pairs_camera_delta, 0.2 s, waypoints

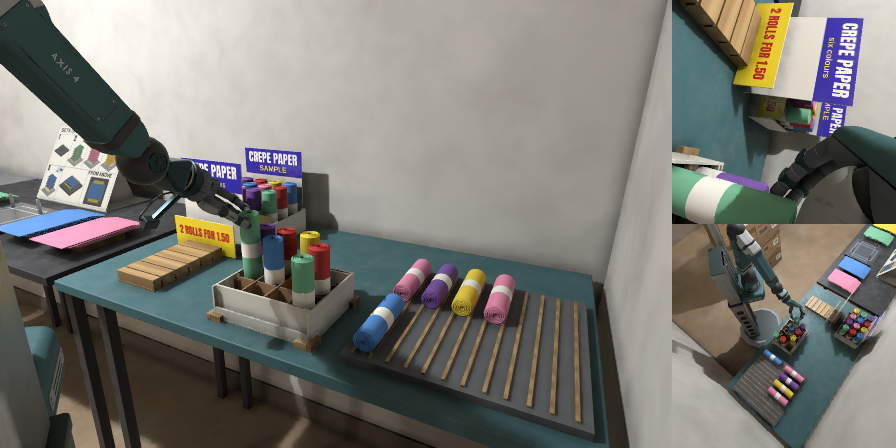R -182 -11 842, 74 55 40, -24 -33 91, 32, tips 16 23 124, 21 69 125, 5 71 125. Base. Camera 432, 0 -95 -32

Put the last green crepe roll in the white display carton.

position x=+0 y=+6 z=+2 grip=-15 thumb thumb_x=+2 thumb_y=+18 thumb_z=-4 index index_x=-1 index_y=-10 index_z=-2 middle middle_x=+0 middle_y=-7 middle_z=-2 | base forward=+0 left=+0 turn_left=+0.0
